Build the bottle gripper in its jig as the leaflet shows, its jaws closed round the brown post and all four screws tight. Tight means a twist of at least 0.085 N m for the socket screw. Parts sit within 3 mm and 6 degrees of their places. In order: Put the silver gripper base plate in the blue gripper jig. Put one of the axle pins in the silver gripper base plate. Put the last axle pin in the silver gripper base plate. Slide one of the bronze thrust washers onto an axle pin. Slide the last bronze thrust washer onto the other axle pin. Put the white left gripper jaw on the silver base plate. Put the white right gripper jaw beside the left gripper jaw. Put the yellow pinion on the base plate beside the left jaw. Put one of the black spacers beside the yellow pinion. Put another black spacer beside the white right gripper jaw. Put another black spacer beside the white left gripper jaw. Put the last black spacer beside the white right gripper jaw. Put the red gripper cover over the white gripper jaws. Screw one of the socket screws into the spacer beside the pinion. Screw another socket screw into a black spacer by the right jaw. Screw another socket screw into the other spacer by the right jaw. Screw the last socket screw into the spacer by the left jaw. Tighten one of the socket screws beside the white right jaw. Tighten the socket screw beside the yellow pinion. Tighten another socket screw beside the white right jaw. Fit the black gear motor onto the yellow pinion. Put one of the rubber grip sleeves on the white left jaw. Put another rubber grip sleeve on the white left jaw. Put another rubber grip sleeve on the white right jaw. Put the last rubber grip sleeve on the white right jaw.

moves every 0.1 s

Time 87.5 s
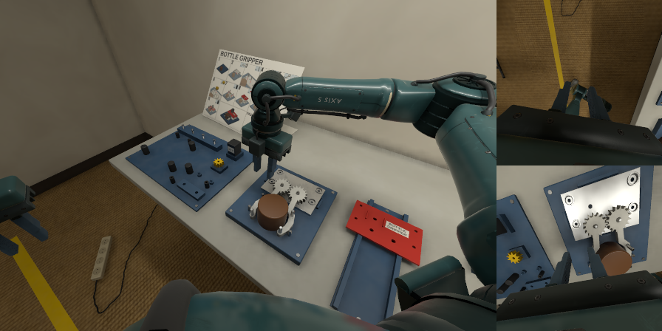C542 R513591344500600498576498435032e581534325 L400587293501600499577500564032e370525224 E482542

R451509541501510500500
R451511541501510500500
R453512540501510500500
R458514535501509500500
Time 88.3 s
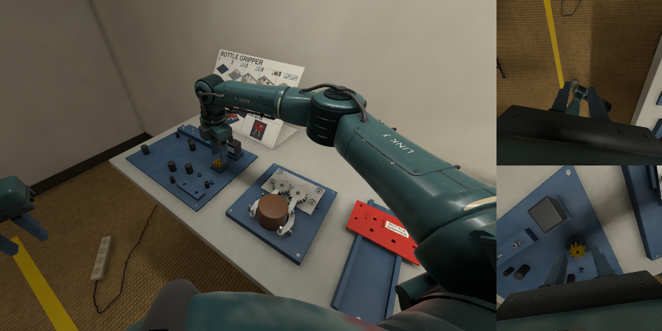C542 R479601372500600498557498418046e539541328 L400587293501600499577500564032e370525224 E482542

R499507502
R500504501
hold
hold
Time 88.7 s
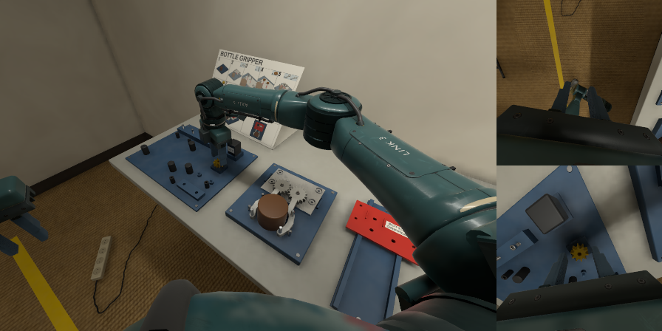C542 R479604373500600499556499417046e538542328 L400587293501600499577500564032e370525224 E482542

hold
R500502500
R500505500
R500508500
R500508500
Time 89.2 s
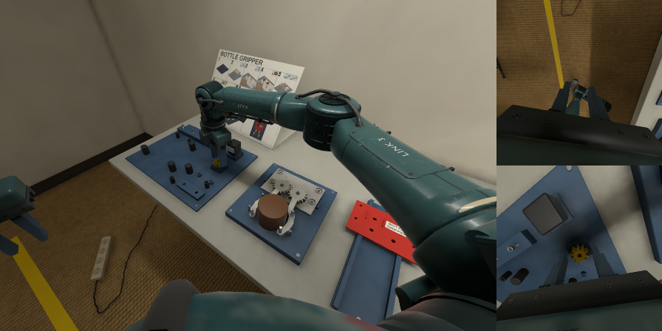C542 R479605373500600499556499417046e538543328 L400587293501600499577500564032e370525224 E482542

R500506500
R500504500
hold
hold
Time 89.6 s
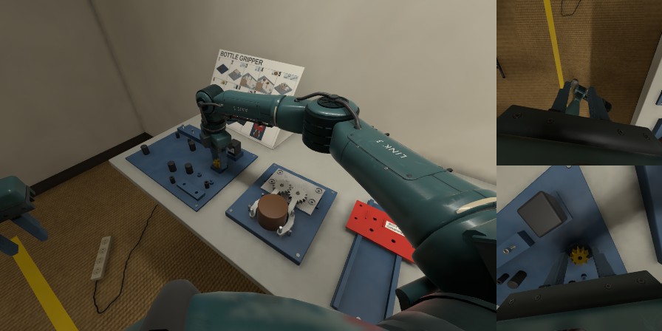C542 R479607373500600499556499417046e538543328 L400587293501600499577500564032e370525224 E482542

R500500500500500500460
R500500500500500500460
R500500500500500500460
R500500500500500500464
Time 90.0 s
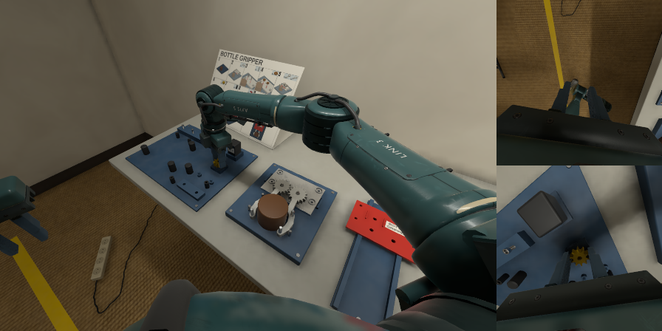C542 R479607373500600499556499417032e538543328 L400587293501600499577500564032e370525224 E482542

hold
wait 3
R500495500
R500490500
R500481500
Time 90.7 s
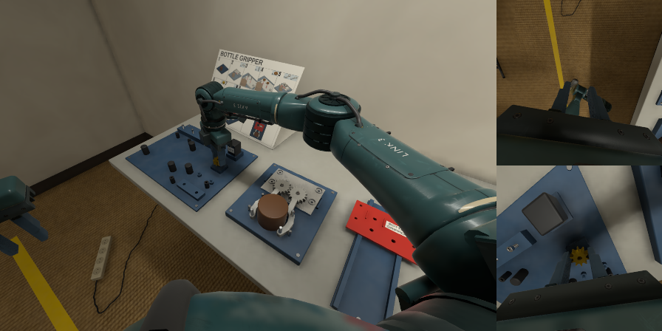C542 R479604373500600499556499417032e538542328 L400587293501600499577500564032e370525224 E482542

R504476498
R522476492
R541481485
R554485480
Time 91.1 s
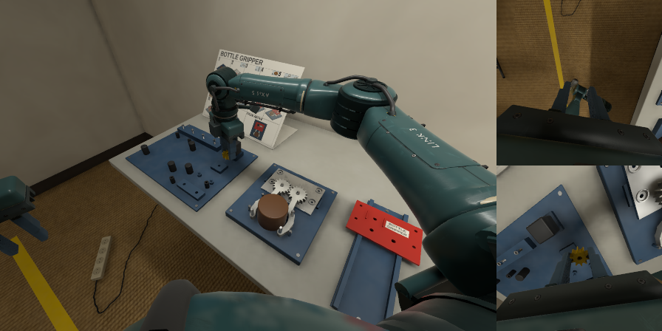C542 R490595368500600500556500417032e550537330 L400587293501600499577500564032e370525224 E482542

R558488477e566488496
R560490477e565492490
R561492477e563495484
R560496477
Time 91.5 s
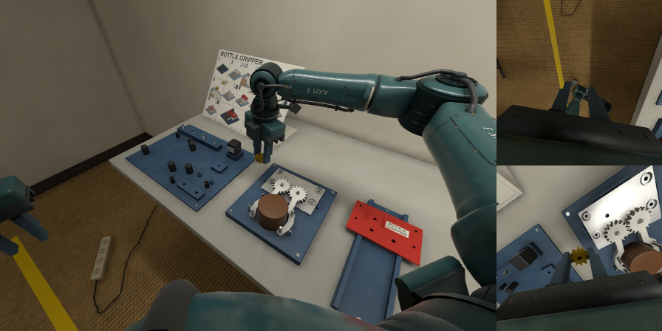C542 R512591360500600499556500417032e579534326 L400587293501600499577500564032e370525224 E482542

R556500478
R545506483
R531513488
R517516494
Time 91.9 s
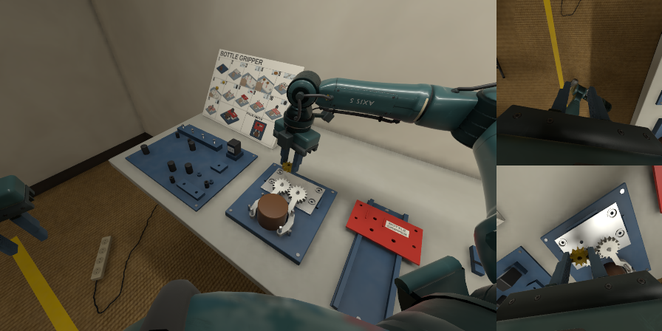C542 R532594352500600499556499417032e597535317 L400587293501600499577500564032e370525224 E482542

R506515498
R501510499
R500505500
R500502500
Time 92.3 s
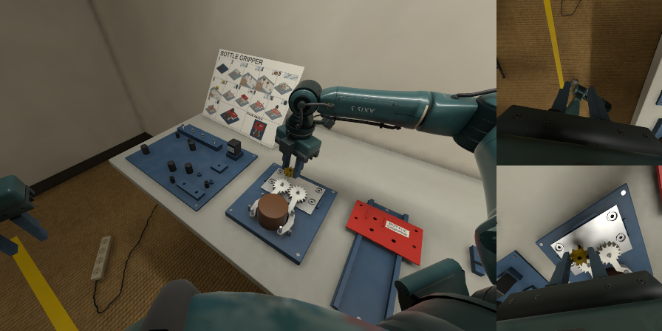C542 R533597352500600499556499417032e598537317 L400587293501600499577500564032e370525224 E482542

hold
hold
hold
R500503500
R500505500
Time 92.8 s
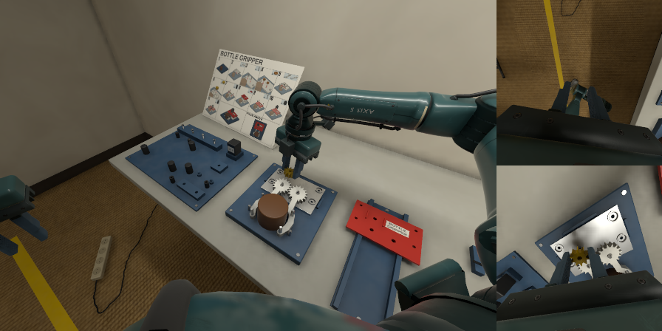C542 R533598352500600499556499417032e598537317 L400587293501600499577500564032e370525224 E482542

R500507500
R499508500
R499506500
R500504500
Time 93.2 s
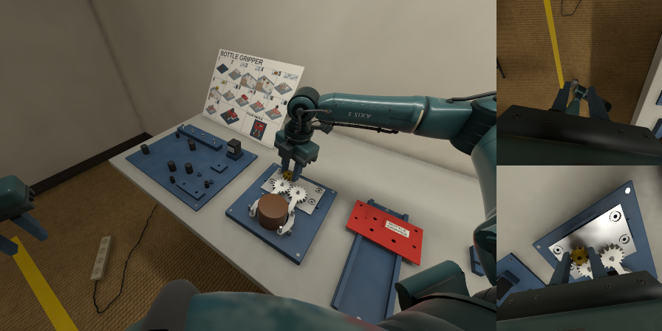C542 R533601352500600498556499417032e598538317 L400587293501600499577500564032e370525224 E482542

hold
hold
hold
R500503500
R500507500
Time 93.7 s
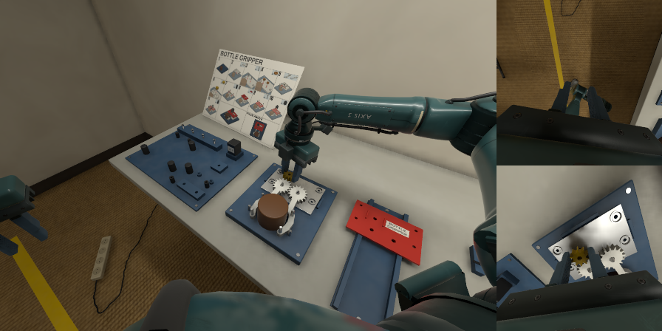C542 R533602352500600499556499417032e598539317 L400587293501600499577500564032e370525224 E482542

R500508500
R500506500
R500503500
hold
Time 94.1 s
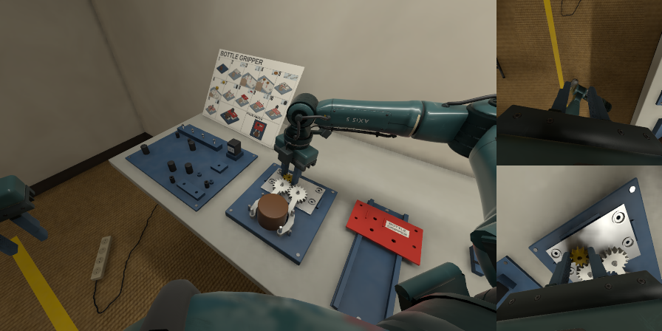C542 R533605352500600499556499417032e598540317 L400587293501600499577500564032e370525224 E482542

hold
R500500500500500500510
R500500500500500500507
hold
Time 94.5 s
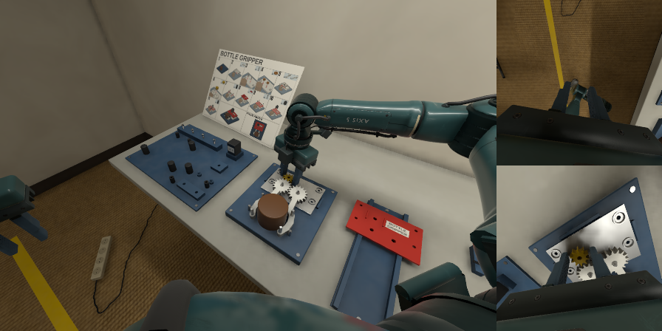C542 R533605352500600499556499417039e598540317 L400587293501600499577500564032e370525224 E482542

hold
hold
R500495500
R499490500
R495481500500499499500
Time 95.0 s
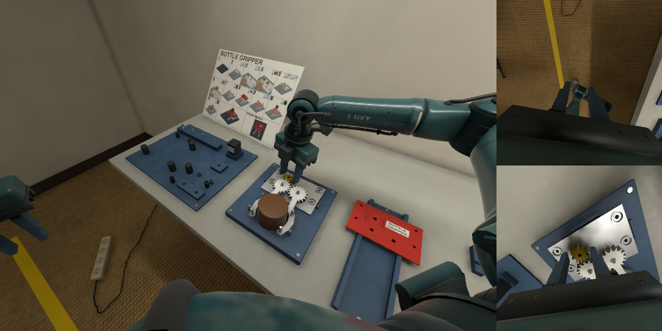C542 R533602352500600499556499417039e598539317 L400587293501600499577500564032e370525224 E482542

R489476500500498499500
R475480500500496500500
R461489499500494500487e469491517
R447498499500492500500e457494521
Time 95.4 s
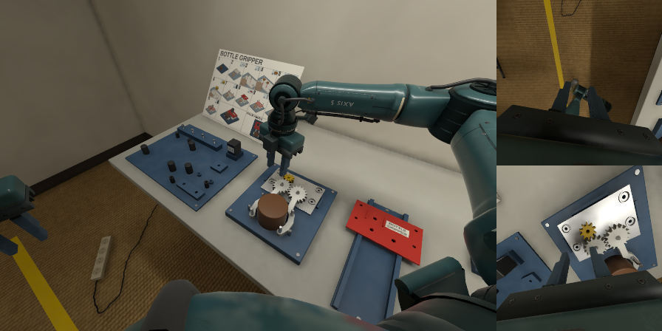C542 R523595352501600499561498421038e590535321 L400587293501600499577500564032e370525224 E482542

R440503499500492500500
R436506498500492500500
R436507499500492501500
R436507499500492501500
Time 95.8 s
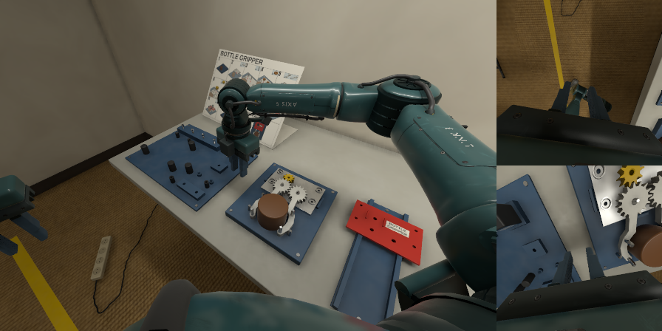C542 R496597351501600498570498429026e566536329 L400587293501600499577500564032e370525224 E482542

R440509499501492501500
R448511499501492501500
R460513500500493501500
R476514500500496500500
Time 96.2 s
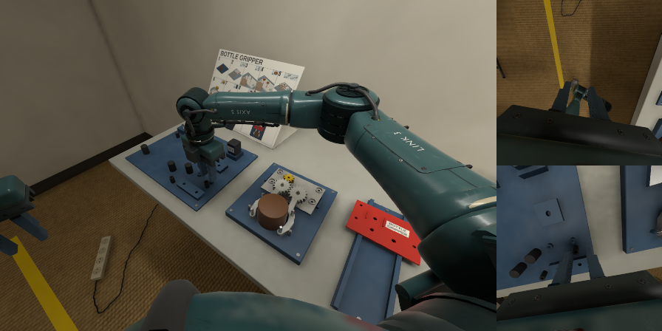C542 R473602351501600498578498438026e544539329 L400587293501600499577500564032e370525224 E482542

R490512501501498500500
R497508501
R499504501
R500502500
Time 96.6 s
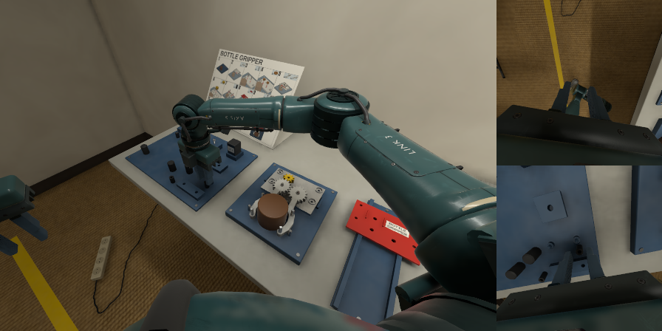C542 R471605351501600499579499439026e541541329 L400587293501600499577500564032e370525224 E482542

hold
hold
hold
R500503500
R501507500
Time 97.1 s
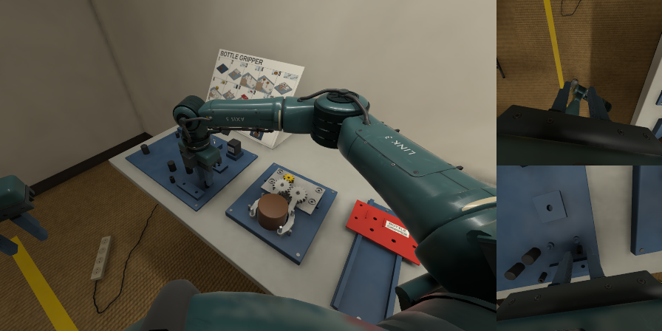C542 R471606351501600499579499439026e541541329 L400587293501600499577500564032e370525224 E482542

R501510501
R501510501
R500508500
R500505500
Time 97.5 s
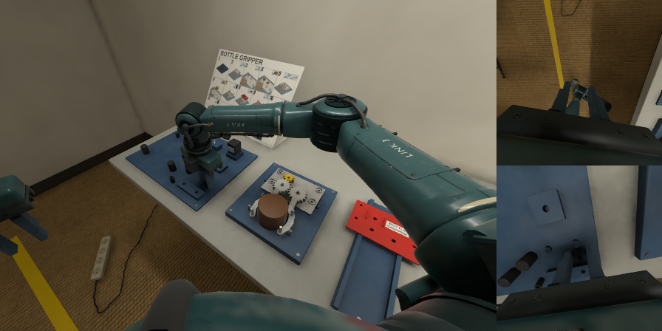C542 R471610351501600499579499439026e541543329 L400587293501600499577500564032e370525224 E482542

hold
hold
R500500500500500500474
hold
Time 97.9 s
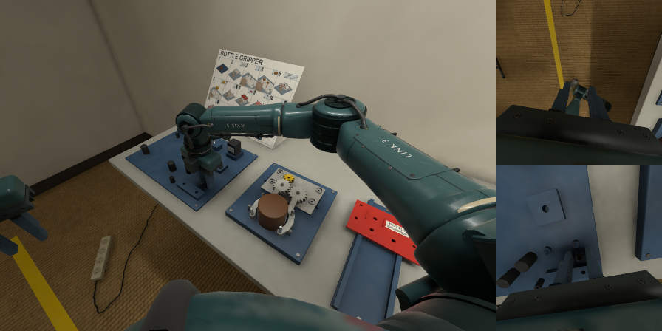C542 R471610351501600499579499439019e541544329 L400587293501600499577500564032e370525224 E482542

hold
hold
hold
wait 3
R500495500
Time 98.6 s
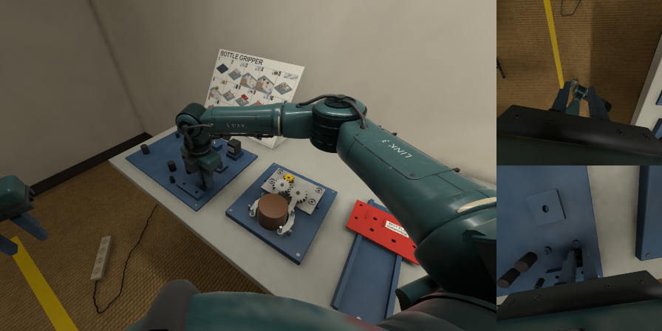C542 R471610351501600499579499439012e541544329 L400587293501600499577500564032e370525224 E482542

R501490500
R505482501
R511477502
R525476505
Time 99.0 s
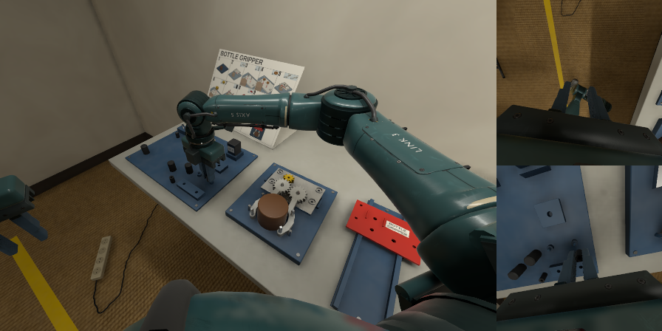C542 R474603352500600499579499439012e544540329 L400587293501600499577500564032e370525224 E482542

R539481507
R552486510
R559489512
R561491512
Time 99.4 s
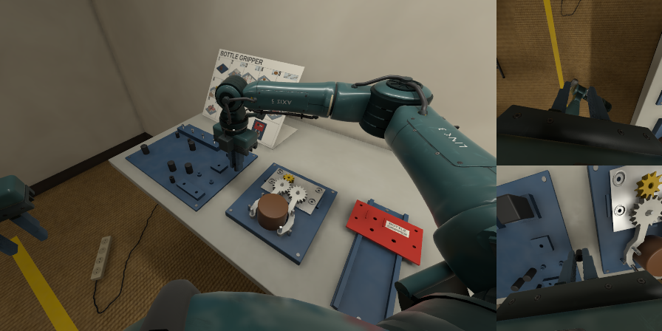C542 R494596355500600499579500439012e564537329 L400587293501600499577500564032e370525224 E482542

R562494512
R561497512e547497487
R557500511e542497485
R544508508
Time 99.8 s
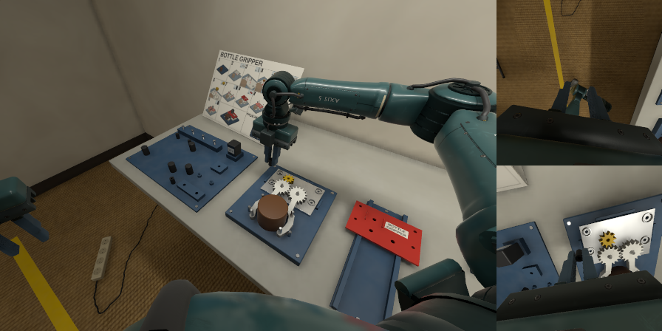C542 R522596361500600499579500438012e584536324 L400588293501600499577500564032e370525224 E482542

R530514506
R515515504 L499499500
R506514502
R501510500
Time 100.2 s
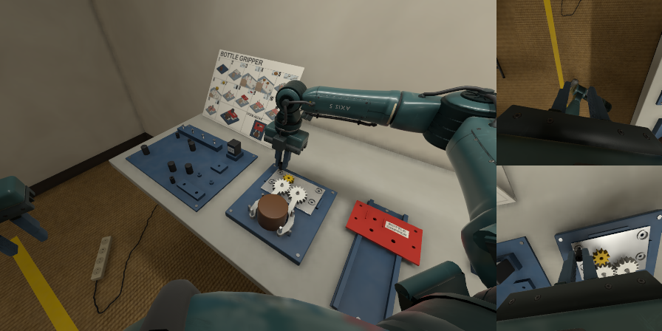C542 R528602362500600499579499439012e590539322 L400587293501600499577500564032e370525224 E482542

R500505500
hold
R500501500
hold
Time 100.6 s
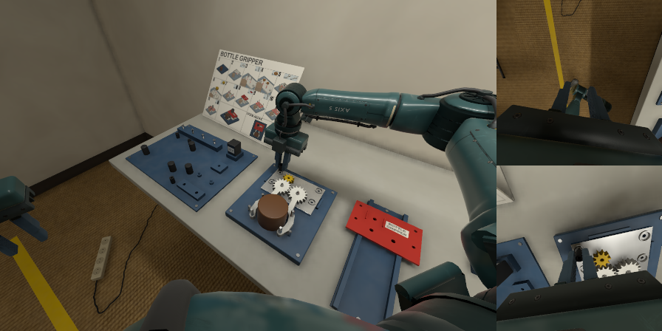C542 R528603362500600499579499439012e590539322 L400587293501600499577500564032e370525224 E482542

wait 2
R499501500
R499503500
R500506500
R500507500
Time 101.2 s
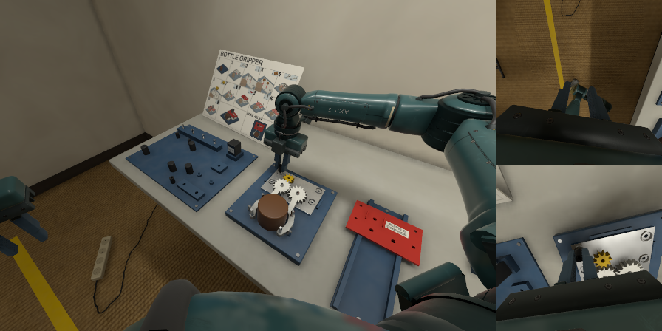C542 R528604362500600499579499439012e590540322 L400587293501600499577500564032e370525224 E482542

R500506500
R500504500
hold
hold
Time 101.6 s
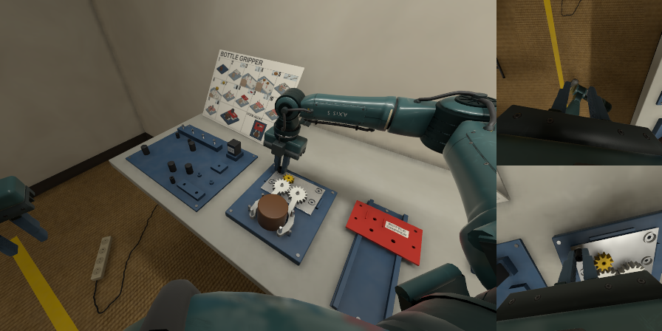C542 R528605362500600499579499439012e590540322 L400587293501600499577500564032e370525224 E482542

R500501500499499500510
R500501500499499500509
R500500500500500500500
hold
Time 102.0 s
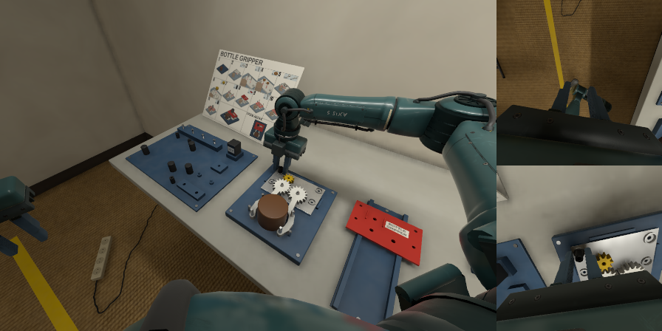C542 R528606362500600498579499439021e589540322 L400587293501600499577500564032e370525224 E482542

R500495500
R500489500
R500477500
R500465501
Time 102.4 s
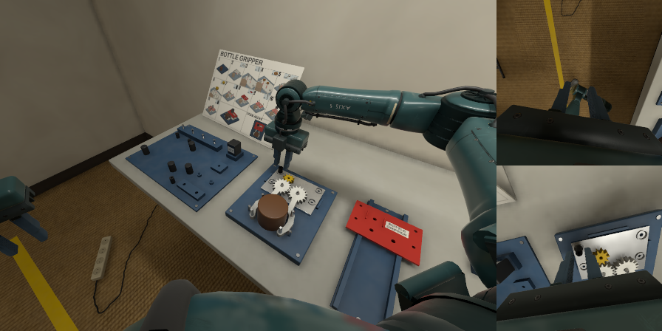C542 R528598362500600499579499439021e590539322 L400587293501600499577500564032e370525224 E482542

R500463501
R501472500
R500483500
R500494500
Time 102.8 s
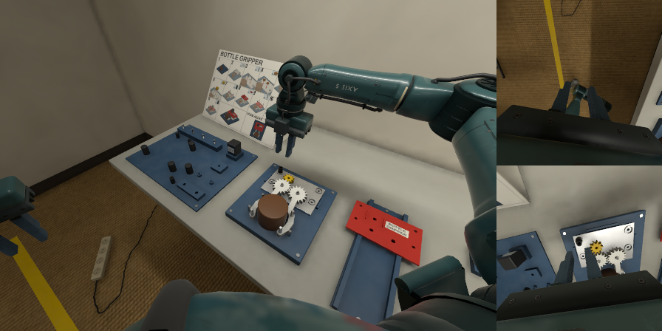C542 R528588362500600498579499439021e590534321 L400587293501600499577500564032e370525224 E482542

hold
hold
B500501498
B502503490
B504505480
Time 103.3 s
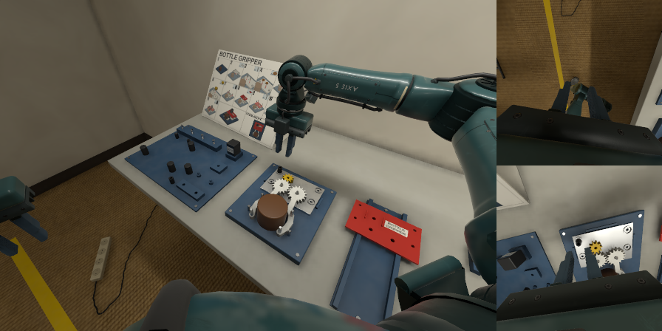C542 R528588362500600498579499439021e590534322 L399587293501600499577500564032e370525224 E482542

B506508469
B507510459
B509512450
B511514441
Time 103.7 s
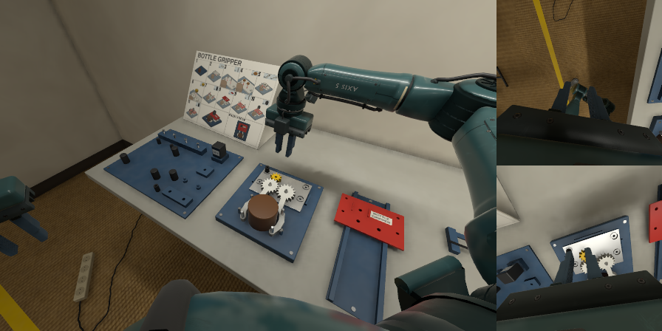C542 R528588362500600498579499439021e590534322 L400587293501600499577500564032e370525224 E482542

B512516434
B513518429
B514519424
B515519422
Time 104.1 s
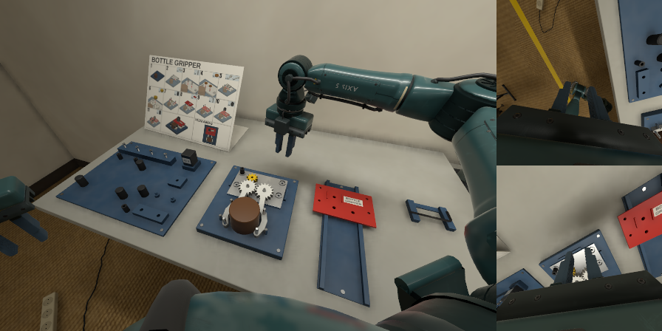C542 R528588362500600498579499439021e590534321 L400587293501600499577500564032e370525224 E482542

B515519420
B515520420
B514519421
L500500500 B514518424
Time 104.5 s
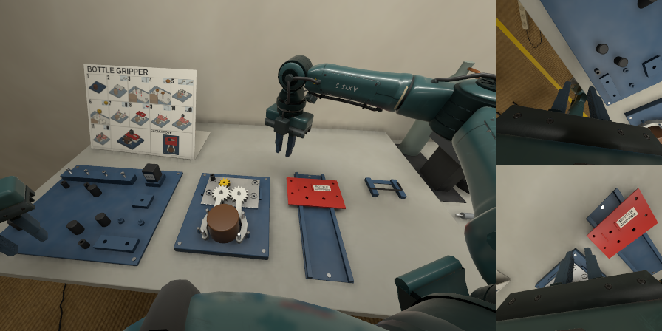C542 R528588362500600498579499439021e590534321 L400587293501600499577500564032e370525224 E482542

B513517430
B512517434
B511515442
B509513449
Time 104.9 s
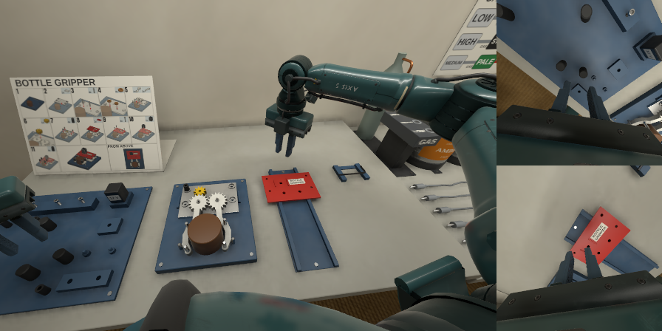C542 R528588362500600498579499439021e590534321 L400587293501600499577500564032e370525224 E482542

B507510458
B506507468
B504505479
B502503490
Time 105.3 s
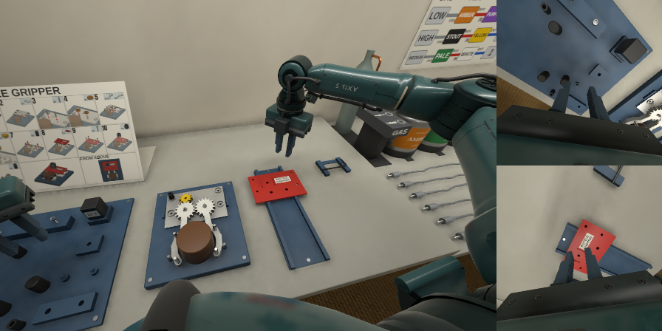C542 R528588362500600498579499439021e590534321 L400587293501600499577500564032e370525224 E482542

hold
hold
hold
hold
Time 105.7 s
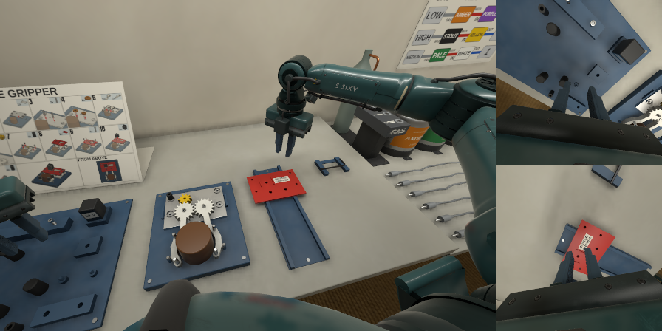C542 R528588362500600498579499439021e590534321 L400587293501600499577500564032e370525224 E482542

L500497500
L500493498500499500500
L500493493500494500500
L500497485500487500500
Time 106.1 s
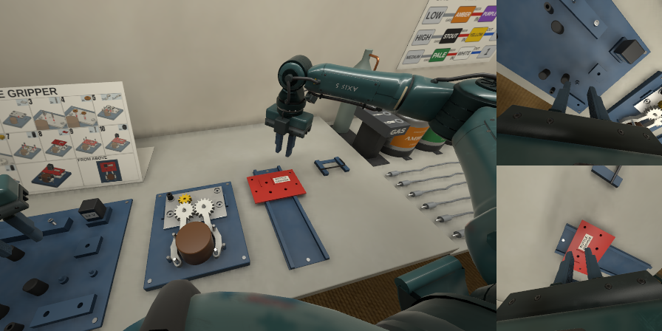C542 R528588362500600498579499439021e590534321 L400585291501600499575500566032e370525223 E482542

L500507474500480500500
L500518464500474500493
L500527458500470500500
L500530458500470500500
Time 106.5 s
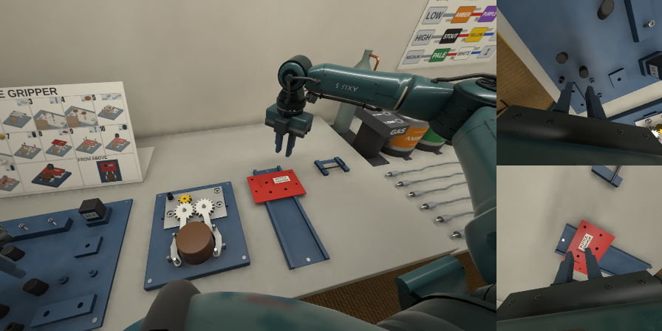C542 R528588362500600498579499439021e590534321 L400594275501600500541500591025e369532209 E482542

L500528465500472500500
L500524474500476500500
L500518485499484500500
L500513493499491500500
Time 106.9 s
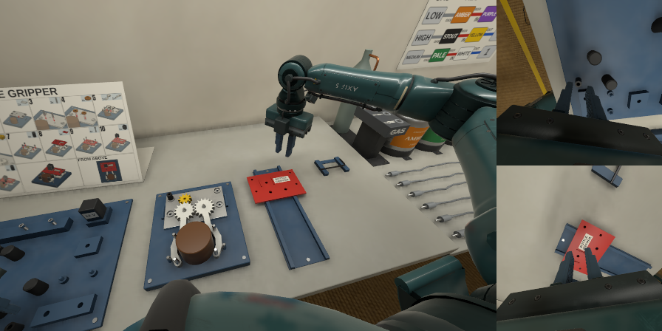C542 R528588362500600498579499439021e590534321 L400602265501600500513500599025e371539197 E482542

L500508498
hold
L500501500
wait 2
L500503500
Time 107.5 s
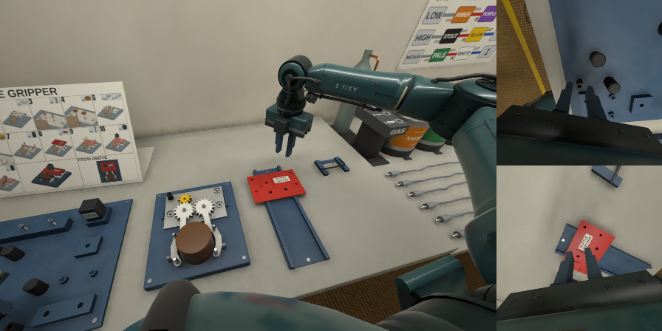C542 R528588362500600498579499439021e590534321 L400605265501600499510501599025e371539197 E482542

L500507500
L500510501
L500510501501500500500
L500508500
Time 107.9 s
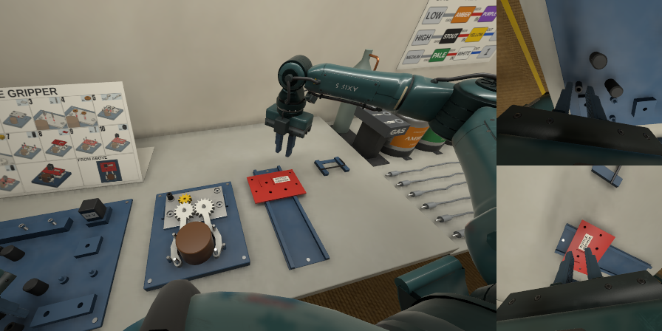C542 R528588362500600498579499439021e590534321 L400608265501600499511500599025e371539197 E482542

L500505500
hold
hold
L500500500500500500475
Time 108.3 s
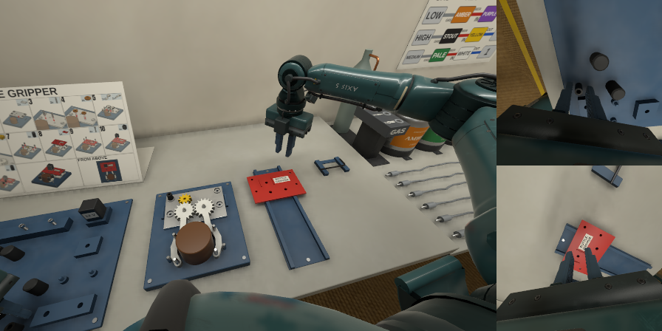C542 R528588362500600498579499439021e590534321 L400610265501600500510500599025e371539198 E482542

hold
hold
hold
hold
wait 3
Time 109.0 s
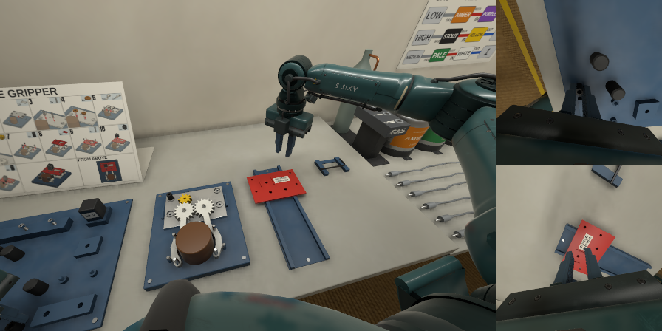C542 R528588362500600498579499439021e590534321 L400610265501600500510500599013e371539198 E482542

L500496499
L501491500
L504484504
L509480510
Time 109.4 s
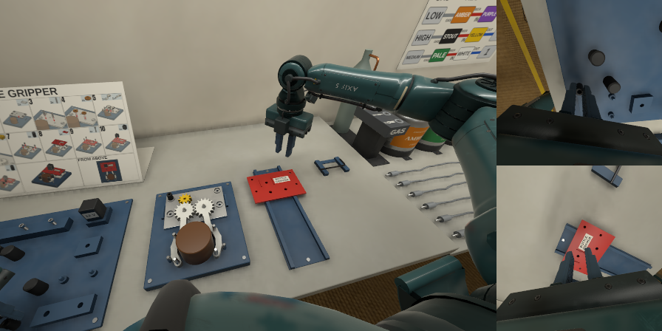C542 R528588362500600498579499439021e590534321 L401605266501600500510500599013e371539198 E482542

L519481519
L530484528
L538488536
L542491541e505474571
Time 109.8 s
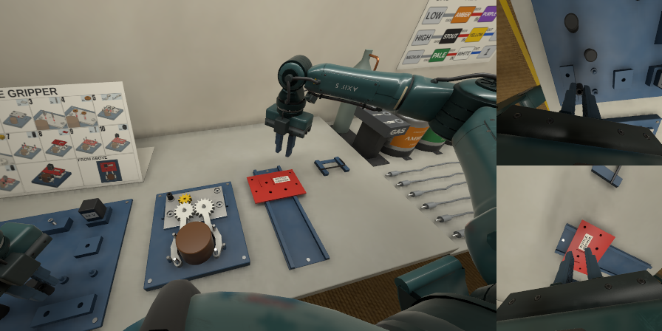C542 R528588362500600498579499439021e590534321 L412599277500600499510501599013e369532217 E482542

L545493543
L545493544
L545494543
L545494543
